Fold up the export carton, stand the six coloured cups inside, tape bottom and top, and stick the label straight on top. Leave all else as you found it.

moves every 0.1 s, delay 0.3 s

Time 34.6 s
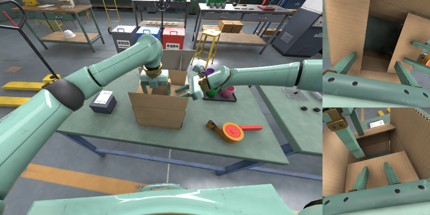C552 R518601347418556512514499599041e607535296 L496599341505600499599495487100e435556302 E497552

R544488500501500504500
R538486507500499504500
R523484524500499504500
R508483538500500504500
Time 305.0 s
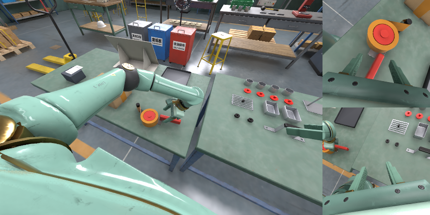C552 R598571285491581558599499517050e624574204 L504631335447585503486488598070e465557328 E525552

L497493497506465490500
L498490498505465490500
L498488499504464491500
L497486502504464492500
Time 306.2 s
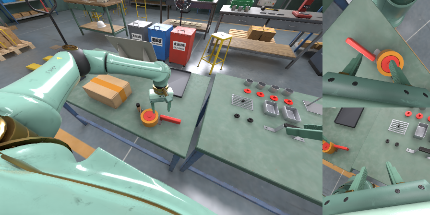C552 R598572285491581558599499517050e624574204 L498616335507599484404502472070e424544330 E525552

L489472510498464492500
L487470508497464491500
L485469506497464491500
L484468505497465490500
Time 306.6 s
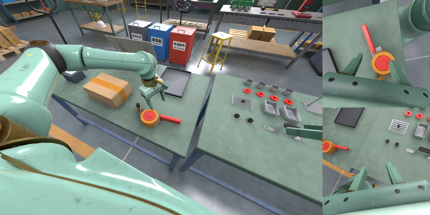C552 R598572285491581558599499517050e624574204 L494606339523597492429510430070e413541326 E525552

L484466504496465490500
L484464502496465489500
L484464499496465488500
L484463495495466486500
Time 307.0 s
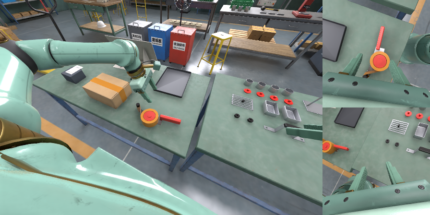C552 R598572285491581558599499517050e624574204 L487591342540592507486513402070e395536315 E525552

L485466494495469487500
L490479496497481492500
L497493498499494497500
hold
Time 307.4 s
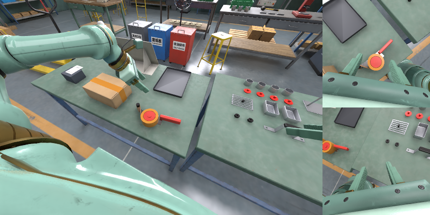C552 R598572285491581558599499517050e624574204 L481576341548585523534506406070e386535307 E525552

hold
hold
hold
B499502499
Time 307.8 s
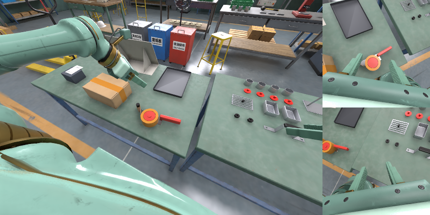C552 R598572285491581558599499516050e624574204 L478571340550582530550501414070e383535302 E525552

L500500500 B497504498
B496506497
B496507496
B495509495
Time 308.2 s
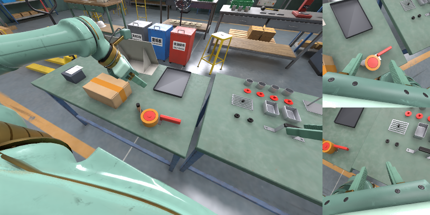C552 R597572285491581558599499516050e623574204 L478571340549582529550501413070e382535302 E525552

B494511494
B493512493
B492513493
B491515492
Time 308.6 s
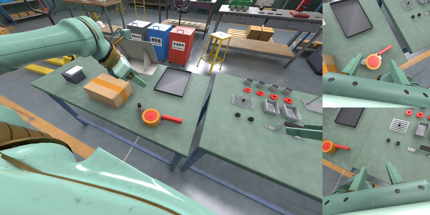C552 R597572285491581558599499516050e623574203 L478571340549582529550501413070e382535303 E525552

B491517491
B490519490
B489520490
B488521489
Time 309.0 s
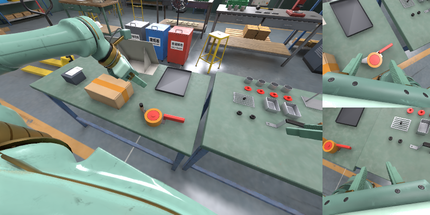C552 R598572285491581558599499516050e622574204 L478571340549582529550501413070e382535303 E525552

B487523488
B486524487
B485525486
B484527486
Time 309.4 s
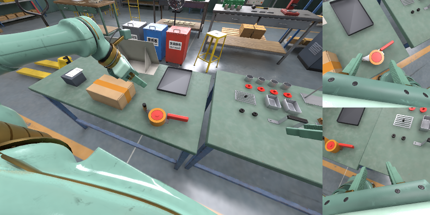C552 R598572285491581558599499516050e622574203 L478571340550582529550501413070e381535303 E525552

B484529485
B483530484
B483531484
B482533483
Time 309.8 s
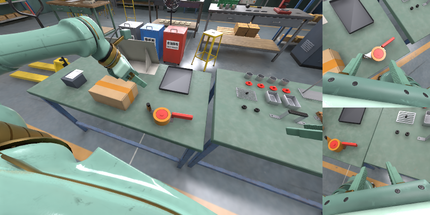C552 R597572285491581558599499516050e621574203 L478571340549582529550501413070e381535303 E525552

B481533482
B480534482
B480536482
B479537481
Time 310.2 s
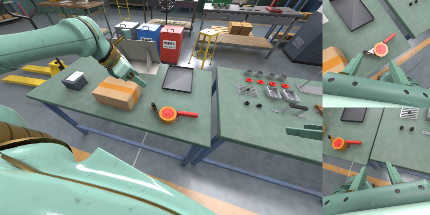C552 R598572285491581558599499516050e624574204 L478571340549582529550501413070e382535302 E525552

B479538480
B479538480
B478539479
B477541478
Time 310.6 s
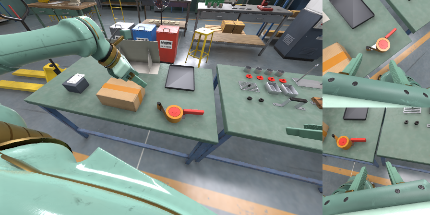C552 R598572285491581558599499517050e624574204 L478571340549582529550501413070e383535302 E525552

B477541478
B476542478
B476543478
B476544477
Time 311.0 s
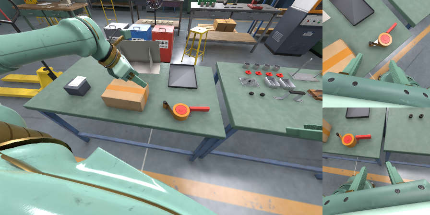C552 R598572285491581558599499517050e621574203 L478571340549582529550501413070e381535303 E525552

B476544477
L500500500 B475545476
B475544477
B475545477
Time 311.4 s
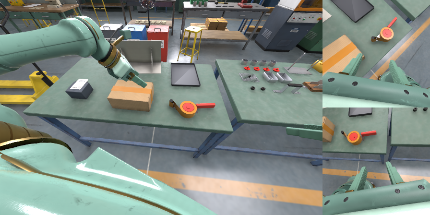C552 R598572285491581558599499516050e621574203 L478571340549582529550501413070e380535303 E525552

B475546475
B474547475
B474546476
B474546476
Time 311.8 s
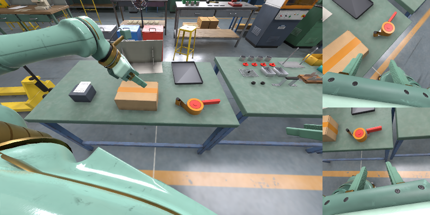C552 R597572285491581558599499516050e624574204 L478571341549582529550501413070e382535303 E525552

B474546476
B474547475
B474548475
B474548475
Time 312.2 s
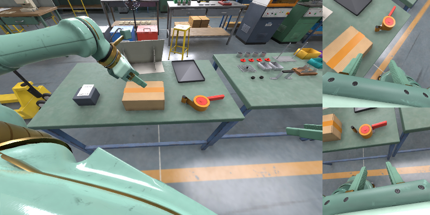C552 R598572285491581558599499516050e621574203 L478571341550582529550501413070e381535303 E525552

B474546476
B474546476
B474547475
B475546476
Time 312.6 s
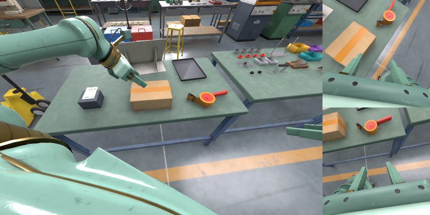C552 R598572285491581558599499516050e624574204 L479571341550582529550501413070e383535303 E525552

B474546476
B475545476
B475546476
B475545477
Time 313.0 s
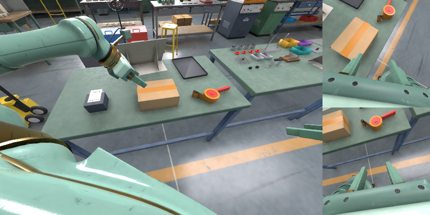C552 R598572285491581558599499516050e621574202 L479571341550582529550501413070e381535303 E525552

B475544477
B476543477
B476543477
B477541478
